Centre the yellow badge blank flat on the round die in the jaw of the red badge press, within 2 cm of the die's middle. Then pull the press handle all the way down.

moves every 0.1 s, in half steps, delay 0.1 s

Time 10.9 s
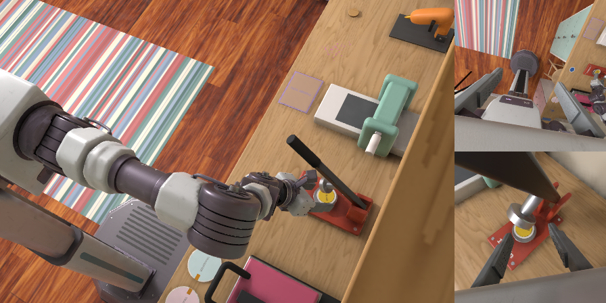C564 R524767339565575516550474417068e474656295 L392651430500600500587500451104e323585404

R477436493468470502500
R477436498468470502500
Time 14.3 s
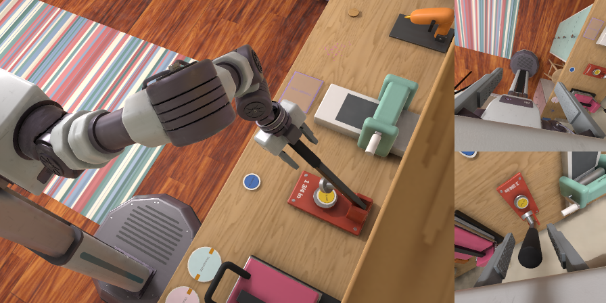C564 R514729352545588483565481573058e469620326 L392651430500600500587500451104e323585404

R497498499500500500460
R497496499499500498460
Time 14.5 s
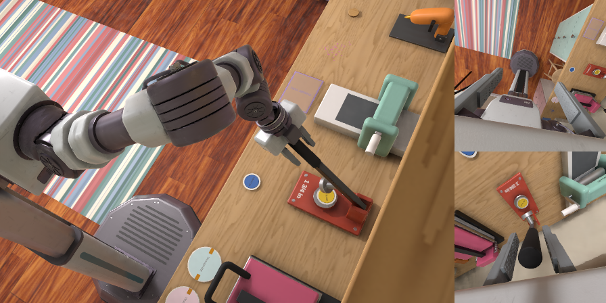C564 R514729352545588483565481573041e469620326 L392651430500600500587500451104e323585404

hold
hold
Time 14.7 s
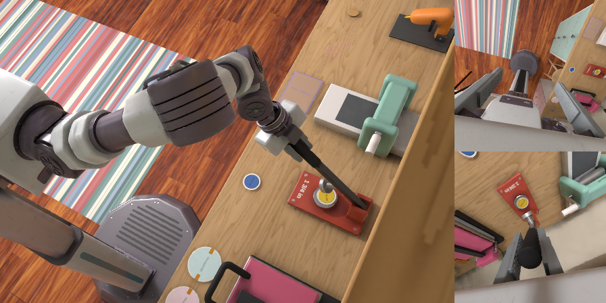C564 R514729352545588484565481573026e469620326 L393651430500600500587500451104e323585404

hold
hold
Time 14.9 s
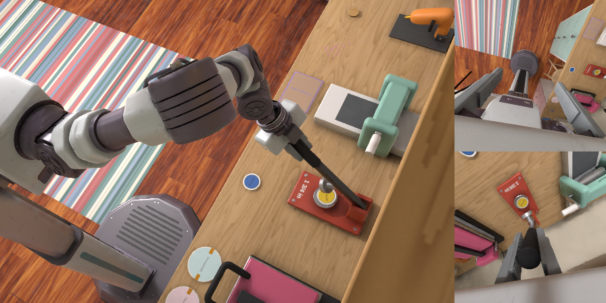C564 R514729352545588483565481573025e469620326 L393651431500600500587500451104e323585404

hold
hold
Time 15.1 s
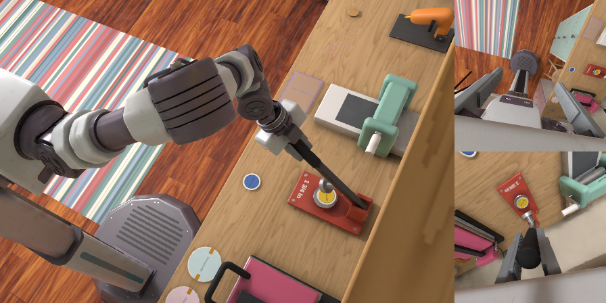C564 R514729352545588483565481573025e469620326 L393651430500600500587500451104e323585404

hold
hold
R485508505502498499500
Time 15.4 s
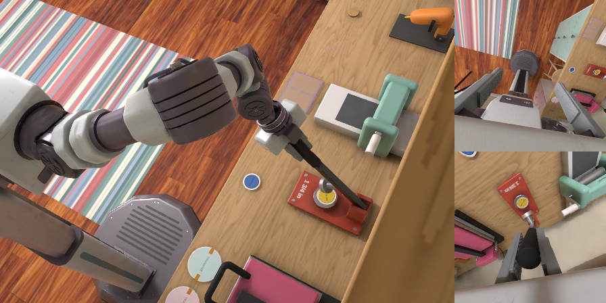C564 R514729352545588483565481573025e469620326 L393651430500600500587500451104e323585404

R471522514506496499500
R455548526511492504500
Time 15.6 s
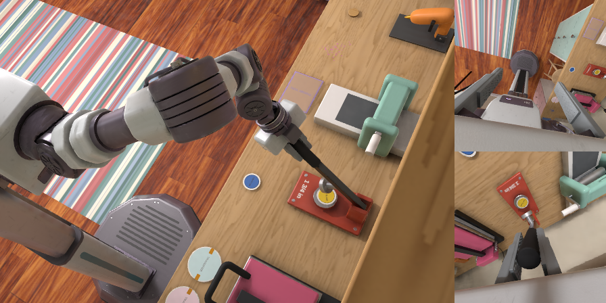C564 R513729352546587482565481574025e469620327 L393651430500600500587500451104e323585404

R440570538518488509500
R436592542522484509500
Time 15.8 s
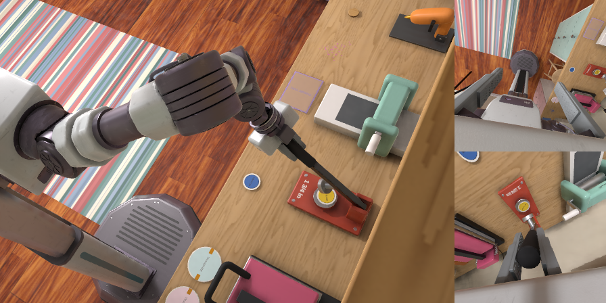C564 R510734355547587484563480575025e471621330 L392651431500600500587500451104e323585404

R434606543523482511500
R441616539521482512500
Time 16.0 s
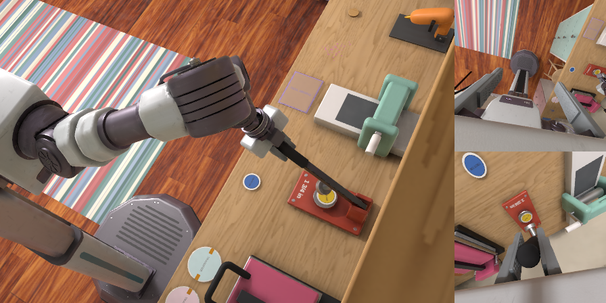C564 R504743359546588490560477577025e474626331 L392651430500600500587500451104e323585404

R449618533519480511500
R459618526517480512500e536608465
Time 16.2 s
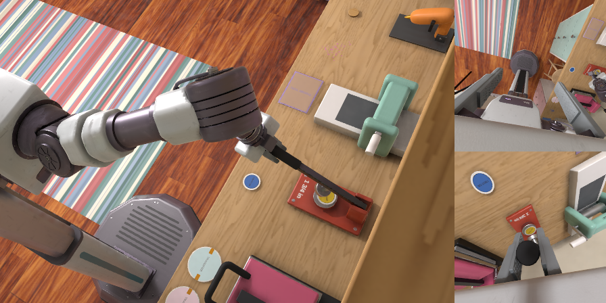C564 R499753363544590497556475579025e478635333 L392651431500600500587500451104e323585404

R469608519515482513500e527600458
R481590511511484510500e517584452
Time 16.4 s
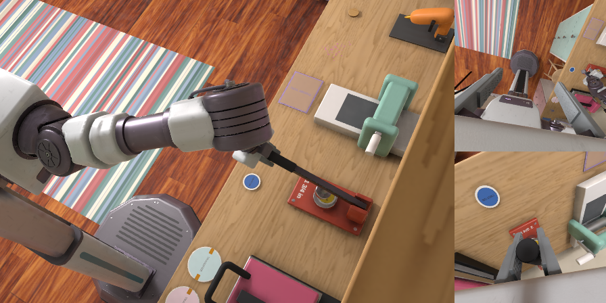C564 R495764365541591503553473581025e482644333 L392651430500600500587500451104e324585404

R487574506511486508500e510568455
R492558502510490506500
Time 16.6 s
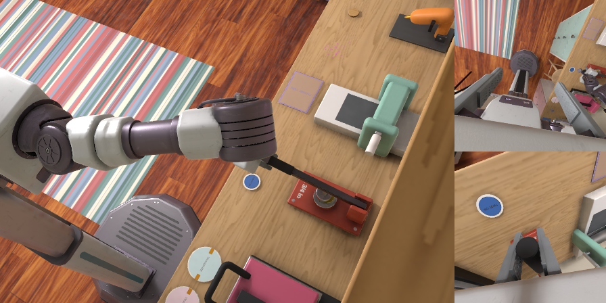C564 R494772366538592507550473582025e484652331 L392651430500600500587500451104e324585404

R496544500507492505500
R498530496506494504500
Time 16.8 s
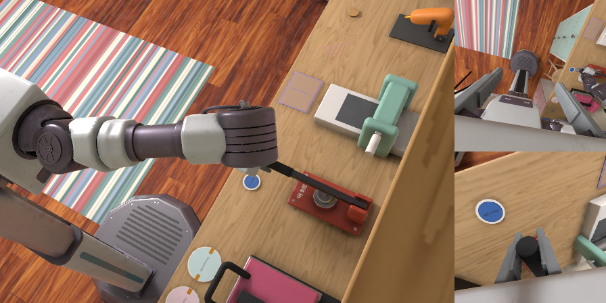C564 R493777367536593509548473583025e485657330 L392651430500600500587500451104e324585404

R498524496
R500522496504496503500
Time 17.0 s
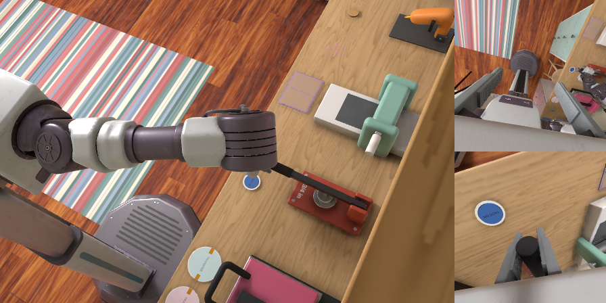C564 R493778367536593511548472583025e485658329 L392651430500600500587500451104e324585404

R499522494
hold
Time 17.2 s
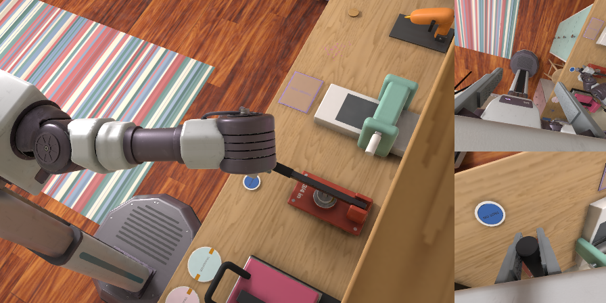C564 R493778367535593511547472583025e485659328 L392651430500600500587500451104e324585404

hold
hold
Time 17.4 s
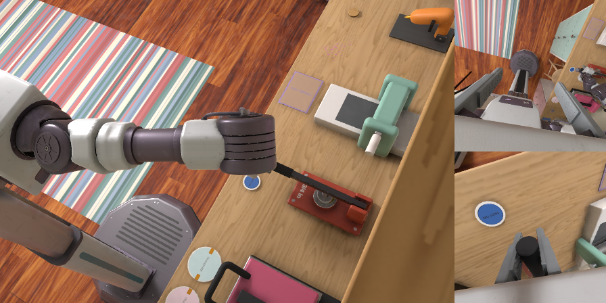C564 R493778367535593511547472583025e485659328 L392651430500600500587500451104e324585404

R501504493502498499500
R501486493499502498500
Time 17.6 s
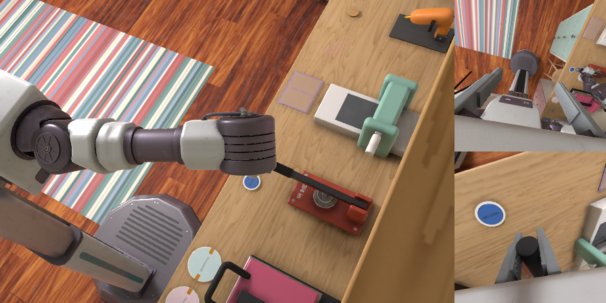C564 R493778367535593511547472583025e485659328 L392651430500600500587500451104e324585404

R504458489497506495500
R511428486496510491500
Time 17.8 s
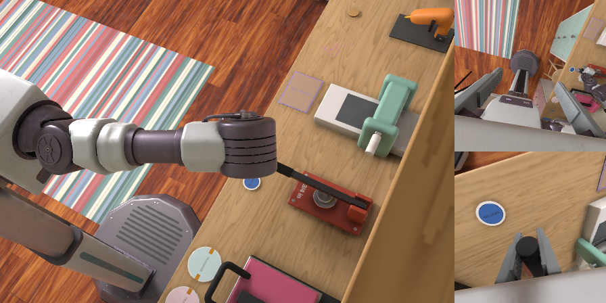C564 R493777367534593511548472583025e485658326 L393651430500600500587500451104e324585404

R517402481492514488500
R524390475491516486500
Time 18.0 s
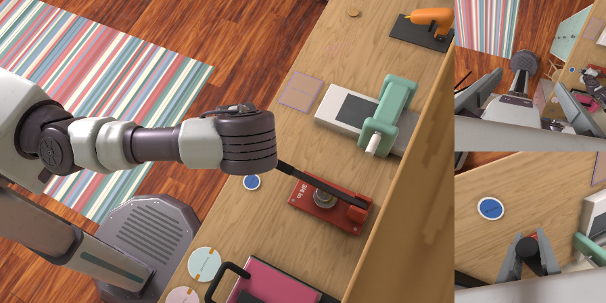C564 R494769366536593508551473582025e484654326 L393651431500600500587500451104e324585404

R532388469488516488500
R539390466487516486500e467404518
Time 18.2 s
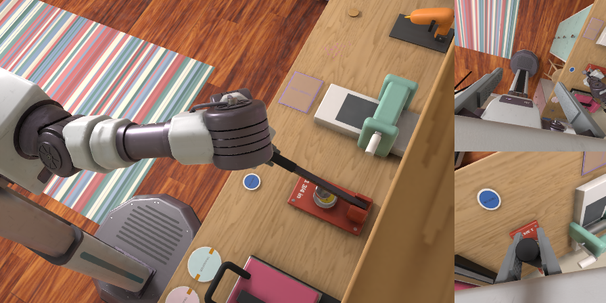C564 R496759365538592504555473579025e482646326 L393651430500600500587500451104e323585404

R545394460485516487500
R548396457484516490500
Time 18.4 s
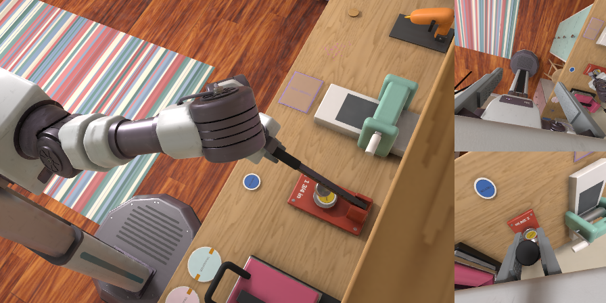C564 R500749362540591499558475577025e479637326 L393651430500600500587500451104e323585404

R549410459484514490500
R545424460486512489500
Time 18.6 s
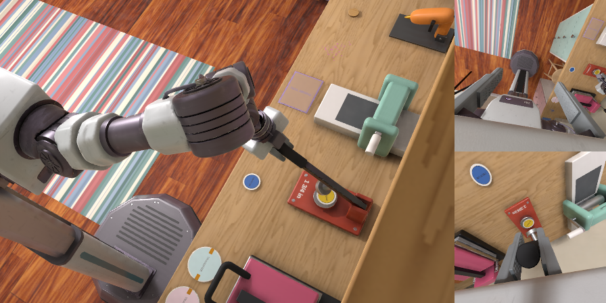C564 R505740358542591493561477576025e475629325 L393651430500600500587500451104e323585404

R537442467489510490500
R529458473489508492500
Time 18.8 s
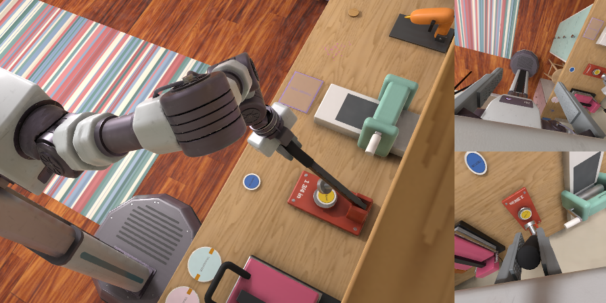C564 R509734355542590489563480575025e472624324 L393651430500600500587500451104e323585404

R517472481491506491500
R511480486493504490540
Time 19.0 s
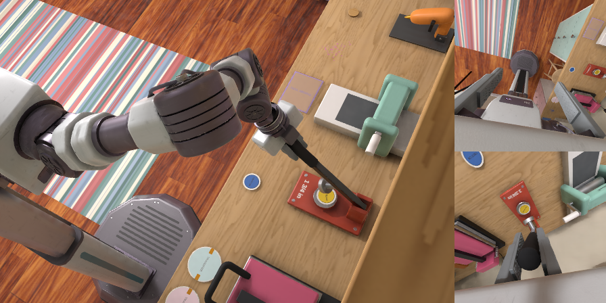C564 R512731354542590487564481574025e470622323 L392651430500600500587500451104e323585404

R504488489494504492540
R499494494497502495540
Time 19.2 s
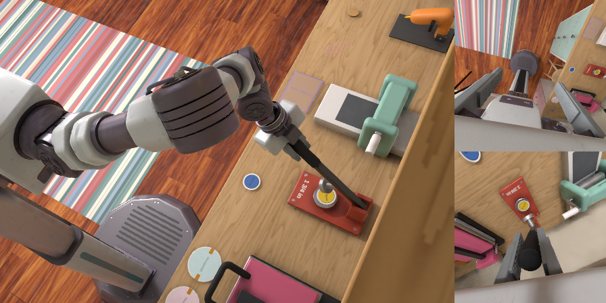C564 R513729353543589485565481574029e470621323 L392651430500600500587500451104e323585404

R497498499498500496535
L497500499
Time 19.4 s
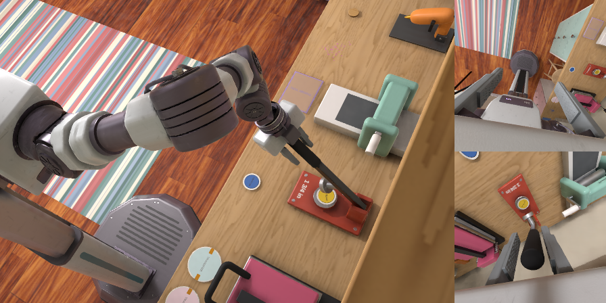C564 R513729352544588484565481573046e470621324 L392651430500600500587500451104e323585404

hold
hold
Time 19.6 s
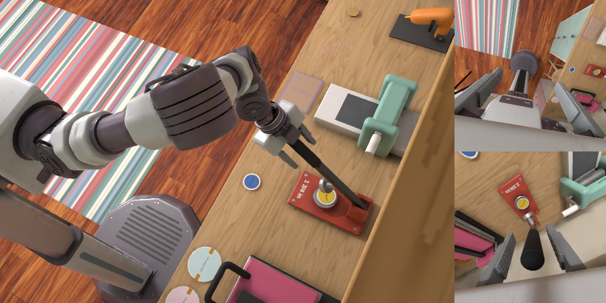C564 R513729352545588484565481574064e470621325 L392651430500600500587500451104e323585404

hold
R496498500
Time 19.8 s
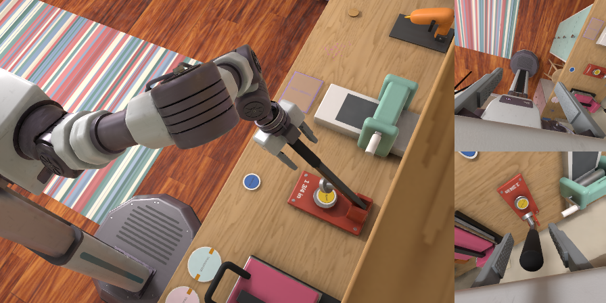C564 R513729352545588483565481574068e470621325 L393651430500600500587500451104e323585404

R487500506
R476504518
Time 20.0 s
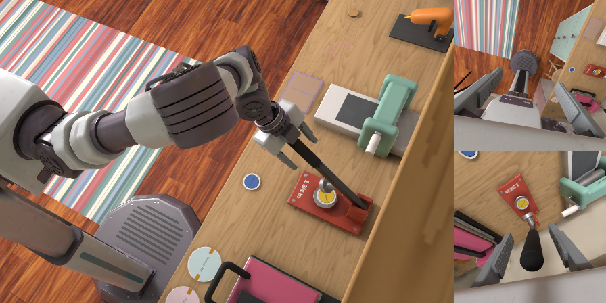C564 R513729353545588484565481574068e470621325 L392651430500600500587500451104e323585404

R461510534
R449514547
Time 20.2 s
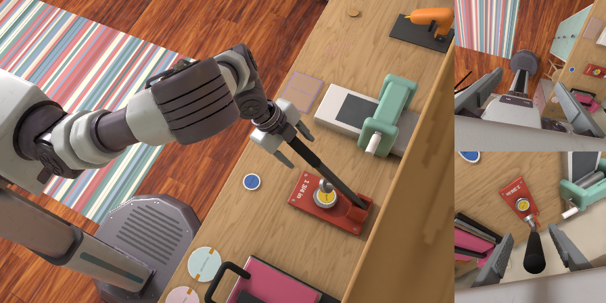C564 R511730354545588484565480574068e470621327 L392651430500600500587500451104e323585404

R447514547
R453512540
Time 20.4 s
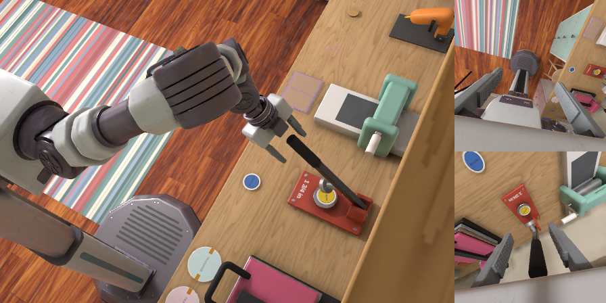C564 R506732359545588483565480574068e470620333 L393651430500600500587500451104e323585404

R465508528e508510531
R476504516e511516510
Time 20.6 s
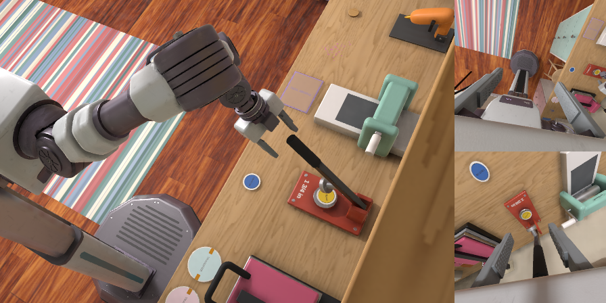C564 R502733363545588483565480574068e470620339 L392651431500600500587500451104e323585404

R487502504e509514500
Re504504503
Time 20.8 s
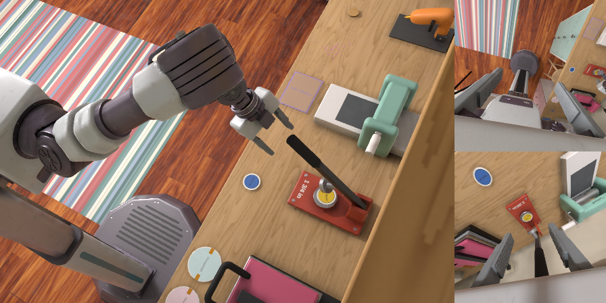C564 R500733364545588483565480574068e471621341 L392651430500600500587500451104e323585404

hold
hold
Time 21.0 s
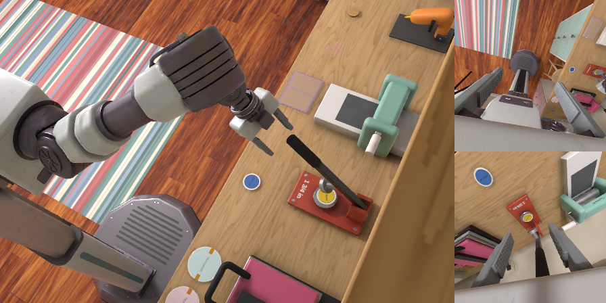C564 R500734364545588484565480574068e472622341 L393651430500600500587500451104e323585404

hold
hold
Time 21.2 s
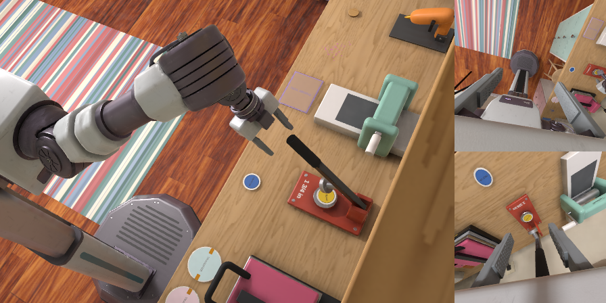C564 R500733364545588484565480574068e472622341 L392651430500600500587500451104e323585404

hold
hold
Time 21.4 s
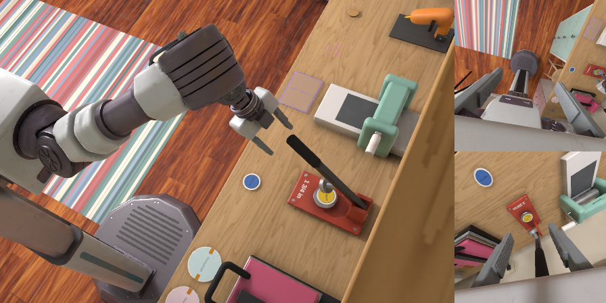C564 R500733365545588484565481574068e472622341 L392651430500600500587500451104e323585404

R497498499
hold
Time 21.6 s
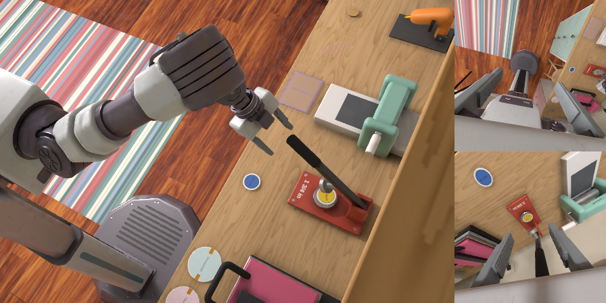C564 R500733364545588484565480574068e472622341 L392651430500600500587500451104e323585404

hold
hold
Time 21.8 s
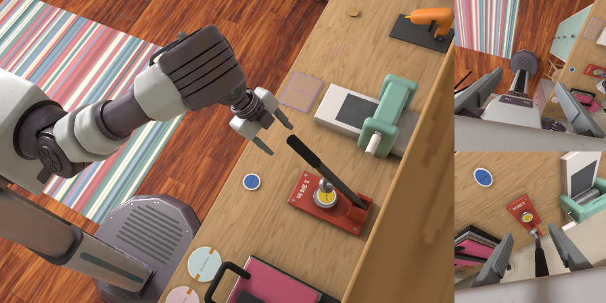C564 R500733365545588484565480574068e472622341 L393651430500600500587500451104e323585404

hold
hold
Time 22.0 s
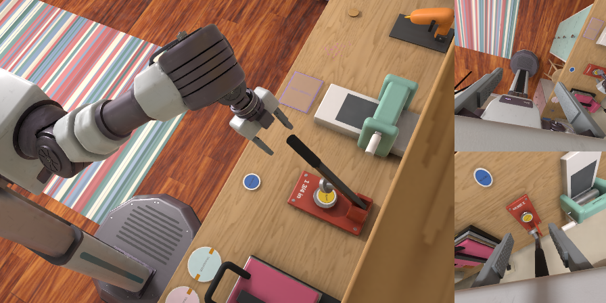C564 R500733365545588484565481574068e472622341 L392651430500600500587500451104e323585404

hold
hold
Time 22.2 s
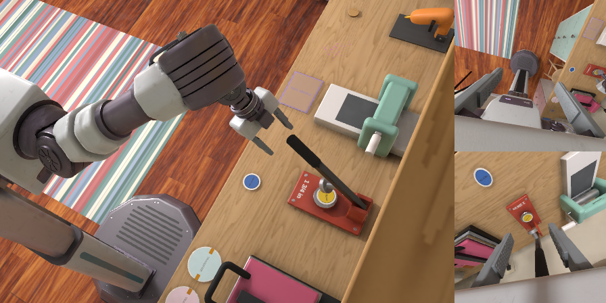C564 R500733365545588484565481574068e472622341 L392651430500600500587500451104e323585404

hold
hold
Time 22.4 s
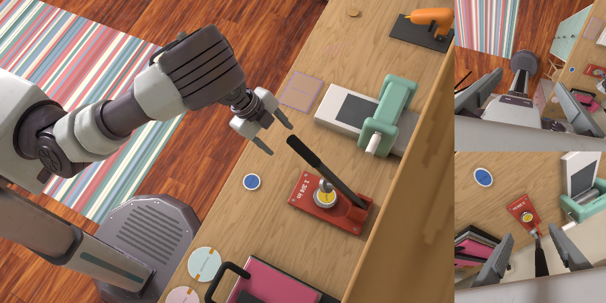C564 R500733365545588484565481574068e472622341 L392651430500600500587500451104e323585404

hold
hold
hold
hold
R497498499
done
